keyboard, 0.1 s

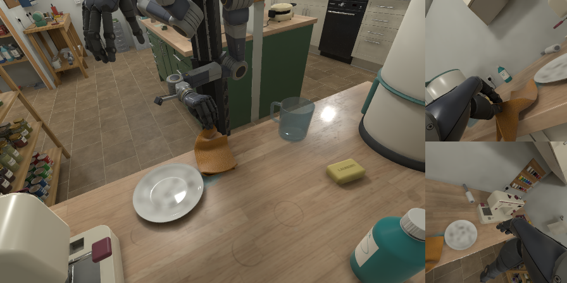R -208 122 494, 0 100 0, -33 0 -94, 96, tips 15 -12 123, 21 106 124, 4 106 125, -13 107 122, -28 104 102. L -60 419 575, 42 72 -56, -42 70 58, 0, tips 14 -38 125, 21 -53 126, 9 -55 128, -11 -43 119, -28 -49 109. Camera 487, -7 65 76, 99 10 0

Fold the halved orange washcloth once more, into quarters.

L> d11 r12 s7 i2 j1 x1
